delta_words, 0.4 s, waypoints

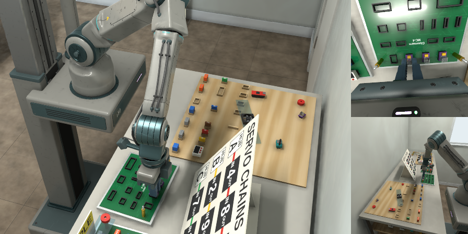R -53 943 746, 1 100 0, 34 0 94, 11. Base. Camera 1835, 0 67 74, 100 0 0

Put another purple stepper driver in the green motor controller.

R right 1 down 3 away 1 tipaway 0 close 11 B500500500
